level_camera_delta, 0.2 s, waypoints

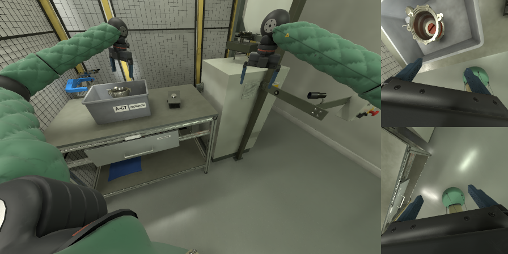R 300 222 580, 0 100 0, 90 0 -44, 110. L -403 234 784, -23 97 -2, 93 21 -29, 103. Camera 561, 0 64 77, 100 0 0

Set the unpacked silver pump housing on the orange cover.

R500500501 L507496484500500500507
